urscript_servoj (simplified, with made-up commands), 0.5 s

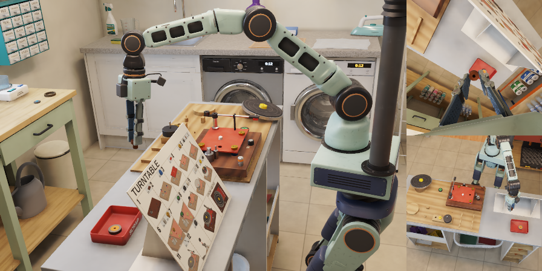R joints -25 43 5 57 3 74 -35, 596 322 263, 4 14 -99, -89 46 3, 26. Torso joints 406. Base. Camera -154 1291 803, 43 -80 -42, -89 -45 -6
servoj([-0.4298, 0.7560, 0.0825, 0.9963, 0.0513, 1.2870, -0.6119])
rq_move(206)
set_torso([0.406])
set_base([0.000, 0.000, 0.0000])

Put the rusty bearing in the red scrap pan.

servoj([-0.4966, 0.9876, 0.1102, 0.8387, 0.0336, 1.1788, -0.6346])
rq_move(227)
set_base([0.000, 0.000, -0.0001])
